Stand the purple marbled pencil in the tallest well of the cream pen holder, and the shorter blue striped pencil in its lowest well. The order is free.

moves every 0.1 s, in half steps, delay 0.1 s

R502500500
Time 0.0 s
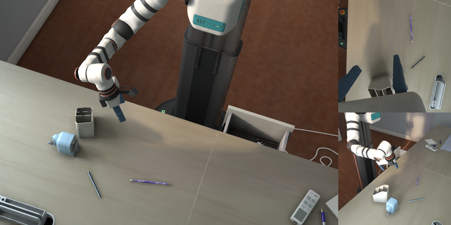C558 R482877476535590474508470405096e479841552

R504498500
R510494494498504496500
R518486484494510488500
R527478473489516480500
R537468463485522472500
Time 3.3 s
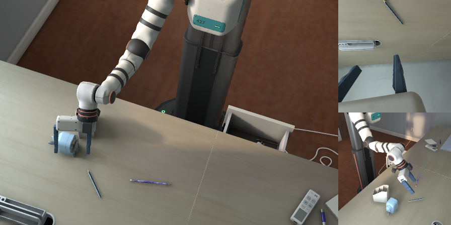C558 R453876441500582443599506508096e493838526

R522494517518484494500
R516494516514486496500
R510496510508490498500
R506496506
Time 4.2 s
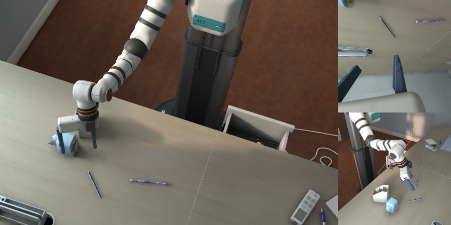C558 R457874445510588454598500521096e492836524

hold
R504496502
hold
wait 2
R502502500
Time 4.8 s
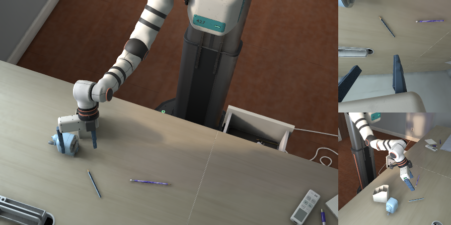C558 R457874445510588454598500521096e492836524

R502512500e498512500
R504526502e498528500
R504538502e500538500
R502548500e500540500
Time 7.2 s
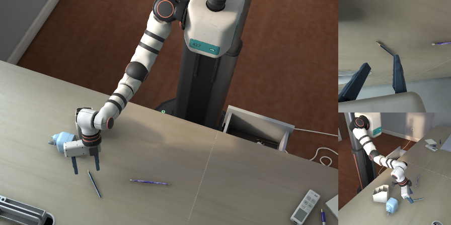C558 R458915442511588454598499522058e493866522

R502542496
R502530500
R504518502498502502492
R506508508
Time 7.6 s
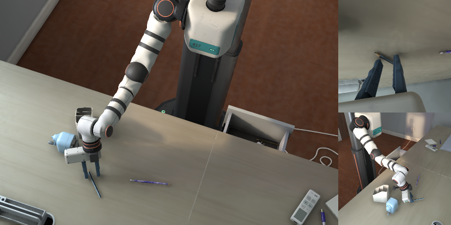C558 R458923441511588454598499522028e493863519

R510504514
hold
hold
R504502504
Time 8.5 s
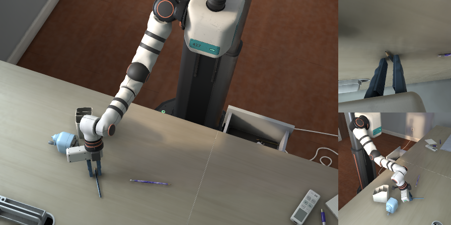C558 R459924442510588454598500522020e495866522

hold
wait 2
R504502502
R504496504500500500500
R504488506
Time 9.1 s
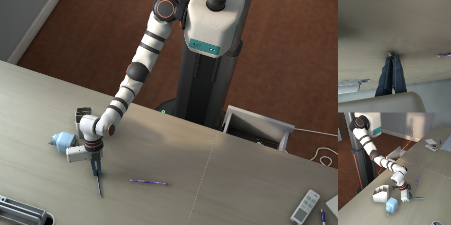C558 R459924442510588454598500522006e494866521

R500470506
R500458510
R500448512
R500446512
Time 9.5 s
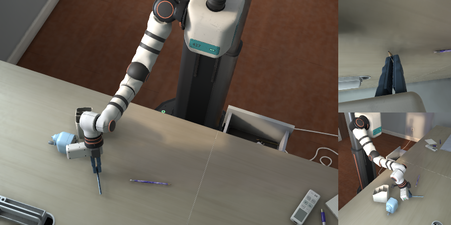C558 R459918444510588454598500521006e494868524

R500450510
R500458508
R500474504
R502490502
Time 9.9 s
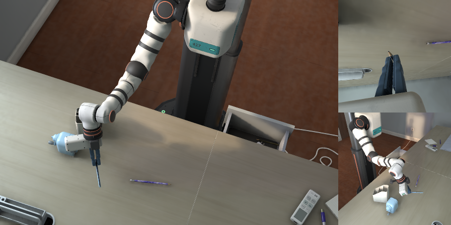C558 R459908446510588454598500521006e493869526

hold
hold
R502492504500498508500
R500486506500492516500
R500480508503488522500
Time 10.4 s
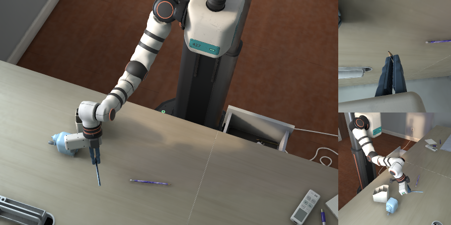C558 R459906446509588454597502522006e493869526

R498478512503484528500
R494478514503482530500
R490478514505480530500
R490482516505478530500
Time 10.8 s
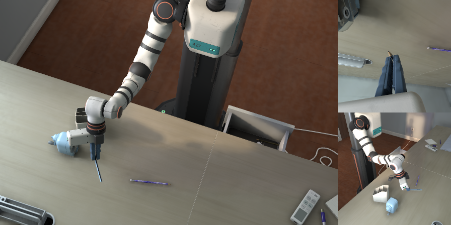C558 R458902449496590456592521533006e496872527

R490486518505478528500
R489488520505478528500
R489490522505478528500
R491492526503478528500
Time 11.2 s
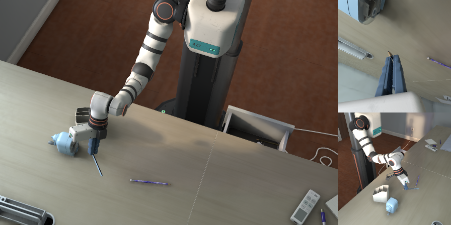C558 R455898453483589457578538549006e499874528

R493492530503478528500
R495492532503476528500
R497490534505476528500
R499486536505478528500
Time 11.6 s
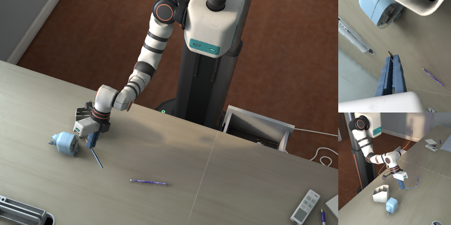C558 R453897459472585455558552562006e501878535

R499484538507478526500
R499480538511478526500
R499474540515480526500
R499470540519482526500
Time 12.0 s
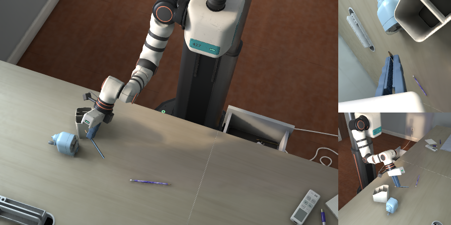C558 R452892468461580454532558575006e503883543

R499468538521484525500
R499466538523484523500
R501466540525484521500
R505464540525486523500
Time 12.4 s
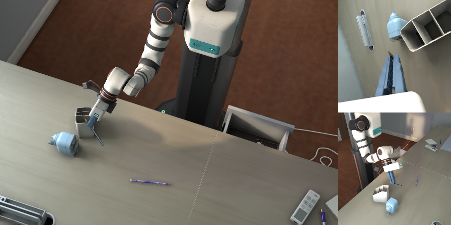C558 R451886476453578459513552585006e505883544

R511464542523484523500
R515468542523484523500
R515472544521484525500
R515474546519484526500
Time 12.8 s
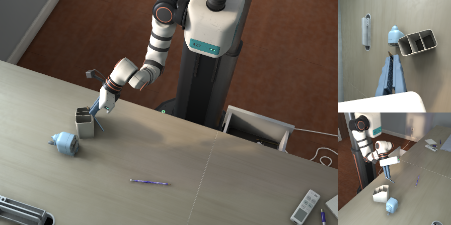C558 R453878485444575466493537593006e511884543

R511476550519486528500
R503480550519490530500
R495486548519494532500
R487490540519496532500
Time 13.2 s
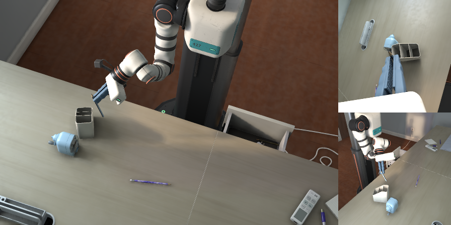C558 R455873496432566469477521595006e521886547

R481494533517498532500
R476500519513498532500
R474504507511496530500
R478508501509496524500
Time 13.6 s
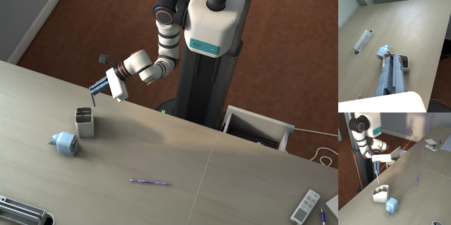C558 R451872503419552475472502596006e524887557

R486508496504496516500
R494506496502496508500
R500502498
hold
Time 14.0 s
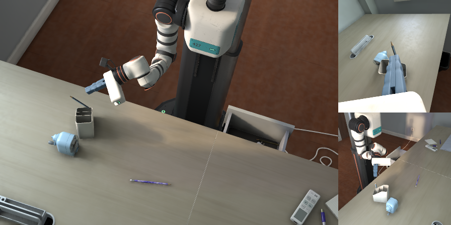C558 R447874503413542474469494595000e522888564

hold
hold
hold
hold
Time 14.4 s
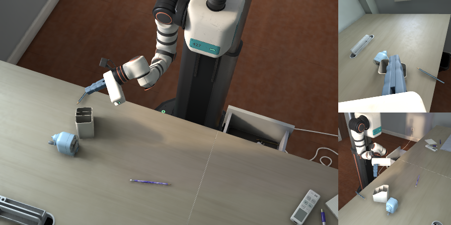C558 R447874503413542474469494595000e522888564

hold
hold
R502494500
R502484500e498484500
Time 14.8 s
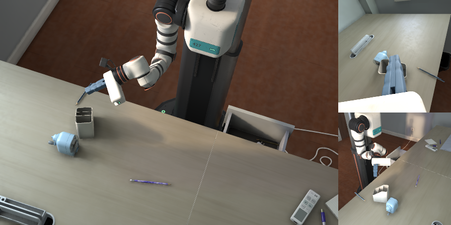C558 R447874503413543474469494595000e522888564

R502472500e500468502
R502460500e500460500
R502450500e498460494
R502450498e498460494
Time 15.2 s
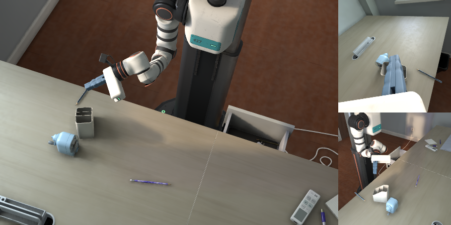C558 R447865503413542474469494595000e522880563

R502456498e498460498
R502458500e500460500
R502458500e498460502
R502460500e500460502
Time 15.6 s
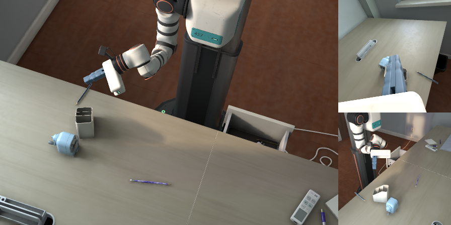C558 R447855503413543474469494595000e521871563

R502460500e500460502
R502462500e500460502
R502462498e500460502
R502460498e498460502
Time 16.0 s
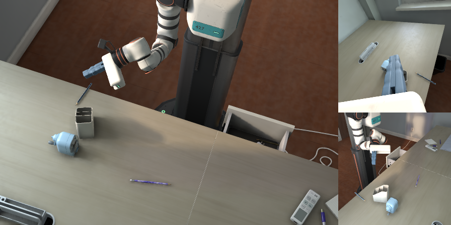C558 R447848503413543474469494595000e521865563

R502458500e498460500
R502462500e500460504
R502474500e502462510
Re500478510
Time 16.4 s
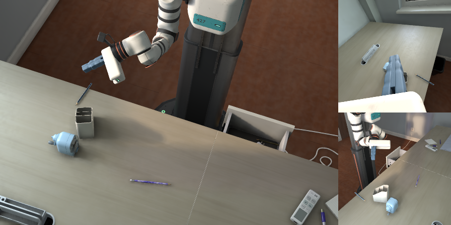C558 R447839503413542474469495595000e522856563

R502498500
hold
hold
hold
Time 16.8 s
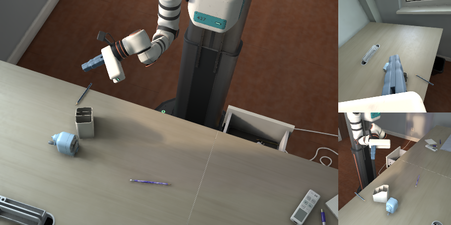C558 R446839503413543474469494595000e522853564

R504510504496504494530
R504524510492506488500
R502538514486510482500
R502548518481514476500
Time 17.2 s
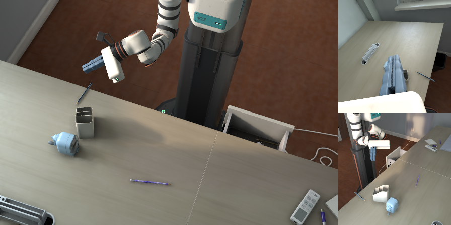C558 R447843504415547475472501596011e521853566

R505552520479514475500
R505552520479516475500
R505552520479518475500
R506552518479518477500
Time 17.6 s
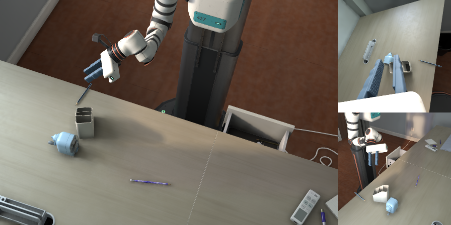C558 R447854509422558476485521597030e515852575

R506550518479518479500
R506550518479520479500
R504548518479522479500
R504546518479522479500
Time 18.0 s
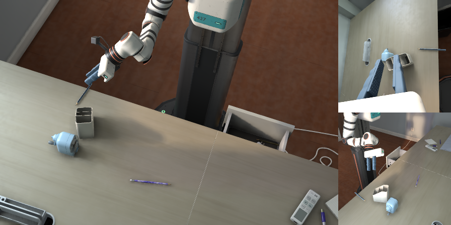C558 R448866513430567477505537593030e510849584

R502546518479522481500
R502546518479522481500
R502542516479524481500
R502540516480524483500
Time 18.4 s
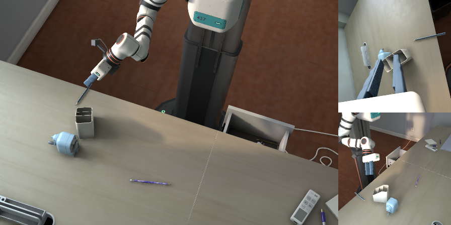C558 R448876517437574477527549583030e504844592

R500540516480524485500
R500540516480526483500
R500538518482526482500
R498536518482526484500
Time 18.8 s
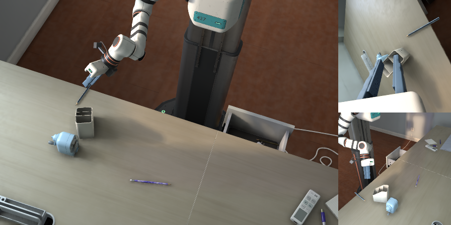C558 R448885521443579477549556567030e500840597

R498534516482526484500
R500532516482526482500
R500532518482526482500
R499532520482526484500
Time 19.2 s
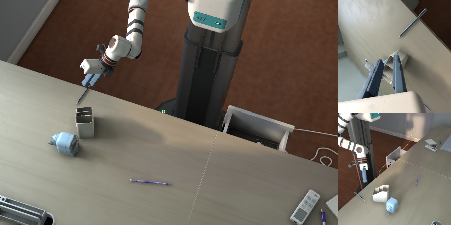C558 R447893525448582476568556547030e496836600

R498530518482526484500
R498528518482526482500
R499528520484526482500
R499528520484526482500
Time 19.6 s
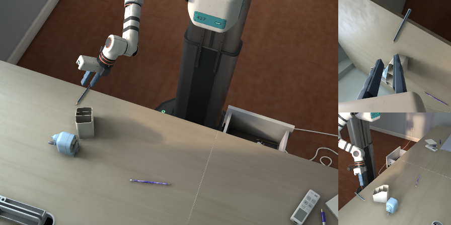C558 R446900529454585474582551524030e492831603

R499526520483526480500
R499526520483526480500
R499524522483526480500
R501522522483524480500
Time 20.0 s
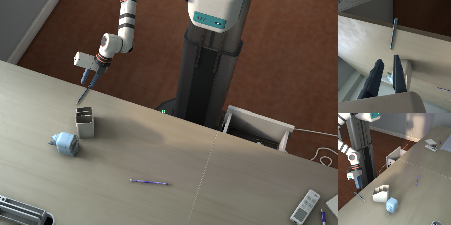C558 R446906534462588471592540500030e488826605

R501520522483524478500
R501520524483524478500
R501518524483522478500
R503514524483522478500
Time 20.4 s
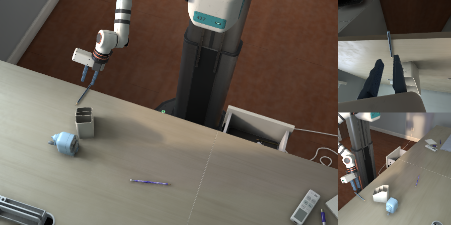C558 R445911540471589466595523478030e484821607

R503512524483522478500
R501510524485520480500
R500506518490514484500
R502502512492508490500
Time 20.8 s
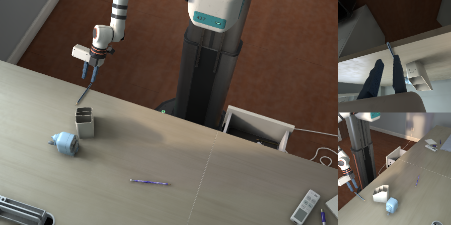C558 R445913545479589459592504462030e481816608

R502500506496504496500
hold
hold
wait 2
R502500496
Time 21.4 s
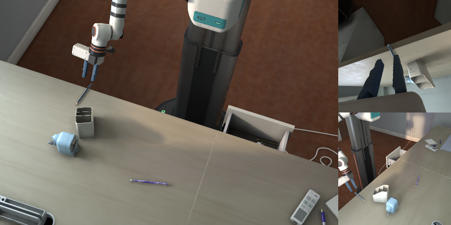C558 R445914546481588457591500459030e481815608

hold
hold
hold
R498504496
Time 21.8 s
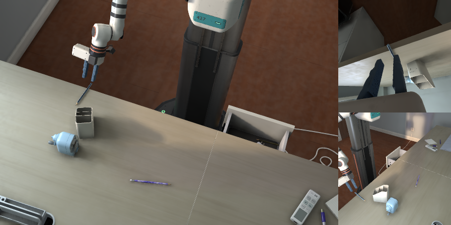C558 R445914546481588457591500459030e481816608

R496510492
R496516490
R498520490
R498522490
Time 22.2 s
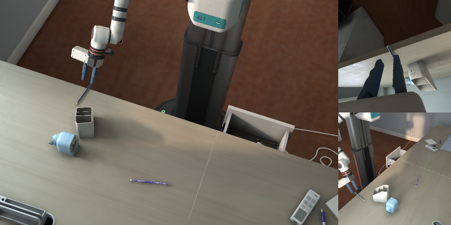C558 R444917544481588457591500459030e483819607

R498524490
R498522494
R500518496502500498500
R502514496
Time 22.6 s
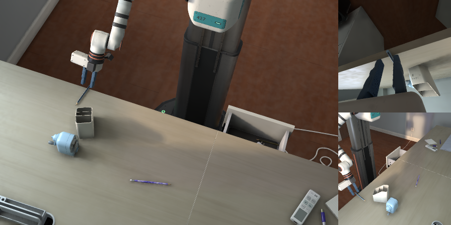C558 R444922543481588457591500459030e486826605

R500512498500500500490
R498508500
R496504502
R496500500
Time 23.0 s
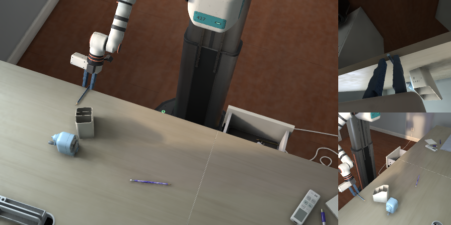C558 R443924543482588457591499460020e488829603

hold
hold
R502498500500500500480
hold
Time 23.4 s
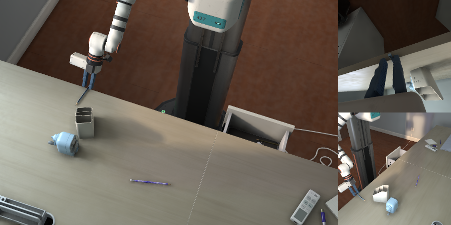C558 R443924543482588457591499460015e487829603

R502500498
hold
R502498498
R502492500
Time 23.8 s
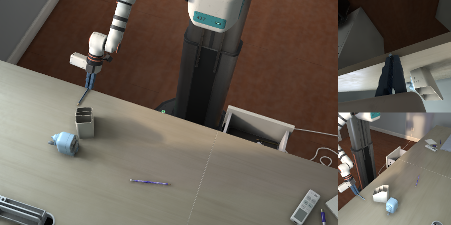C558 R443924543482588457591499460006e487829603

R502484502
R502472504
R504462506
R506458506500500502500
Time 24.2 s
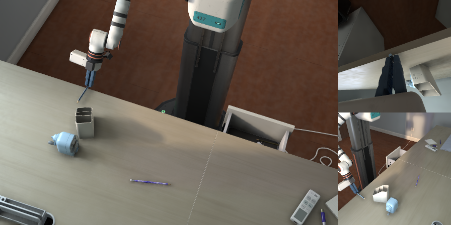C558 R443920544481588457591500459006e485825605

R506464504500500500500
R506478502
hold
hold
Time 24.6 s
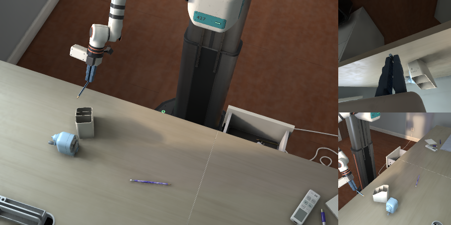C558 R444914545481589457591500459006e480816607

hold
R504498496504494506500
R508500494510488512500
R514498494514484516500
R516496494516480518500
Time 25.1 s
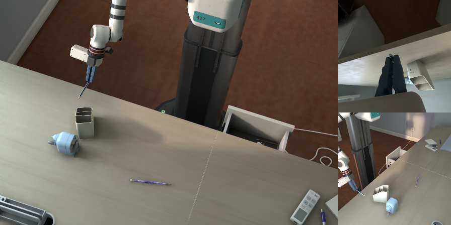C558 R444914545480589460593505464006e481817607

R518494494517478520500
R518492494517476520500
R518490494519476520500
R516490494519476520500
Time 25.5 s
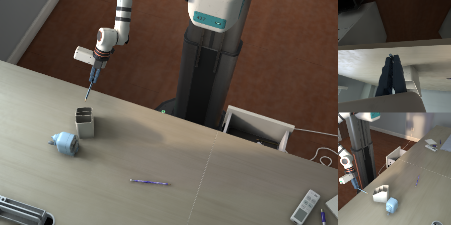C558 R448913544472590467596522481006e485820609

R516490492517474520500
R516488492517474520500
R514486490518474518500
R510486488518474518500
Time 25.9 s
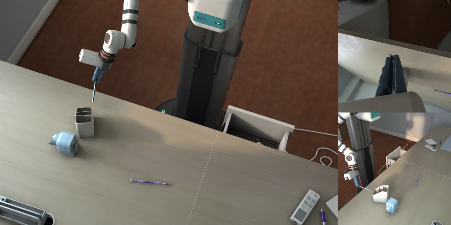C558 R451910542464589473592538504006e491824610

R508486486516474518500
R505486480516474518500
R501486476516472518500
R499486474516472518500
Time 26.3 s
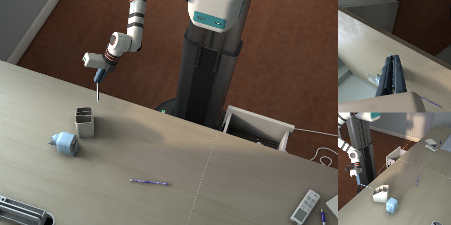C558 R452907539457588477583548528006e497829608

R499486472516472518500
R499484470514472518500
R501482470514472516500
R501482470516472516500
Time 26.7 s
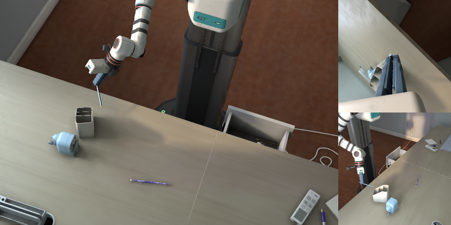C558 R452904534450584478567553551006e503836604

R501480470516472516500
R503478474516472516500
R503476476516472516500
R503474478516472516500
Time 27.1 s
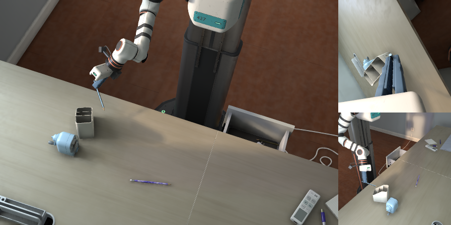C558 R452899528445581477548552571006e508840600

R504472482516472516500
R504470486516472516500
R504468486514472518500
R504468486514474518500
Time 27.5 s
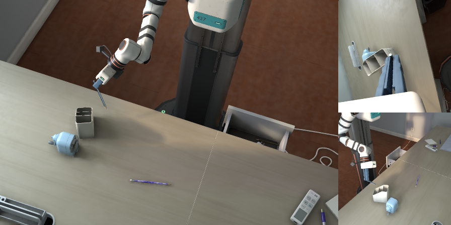C558 R453893524441577475525547585006e511842599

R504466486517474520500
R502466484517474520500
R502468482517474520500
R499468480517476522500
